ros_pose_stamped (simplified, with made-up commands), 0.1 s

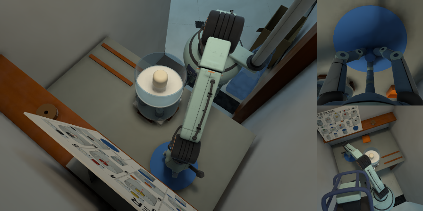R 524 187 36, 0 0 -100, 87 -49 0, 20, tips 0 -18 146, 15 9 145, -16 9 146. Base. Camera 713 192 916, -36 -22 -91, -62 79 6
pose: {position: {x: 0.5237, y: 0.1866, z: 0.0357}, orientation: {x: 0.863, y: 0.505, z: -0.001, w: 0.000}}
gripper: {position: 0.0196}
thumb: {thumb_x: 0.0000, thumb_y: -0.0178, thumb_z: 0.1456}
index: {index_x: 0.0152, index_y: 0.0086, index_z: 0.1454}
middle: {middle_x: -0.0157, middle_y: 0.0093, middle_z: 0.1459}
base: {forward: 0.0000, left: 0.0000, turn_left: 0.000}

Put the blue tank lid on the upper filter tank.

pose: {position: {x: 0.5220, y: 0.1851, z: 0.0597}, orientation: {x: 0.863, y: 0.505, z: -0.001, w: 0.000}}
gripper: {position: 0.0046}
thumb: {thumb_x: 0.0000, thumb_y: -0.0047, thumb_z: 0.1395}
index: {index_x: -0.0008, index_y: 0.0001, index_z: 0.1358}
middle: {middle_x: 0.0016, middle_y: -0.0014, middle_z: 0.1353}
base: {forward: -0.0001, left: -0.0001, turn_left: 0.000}
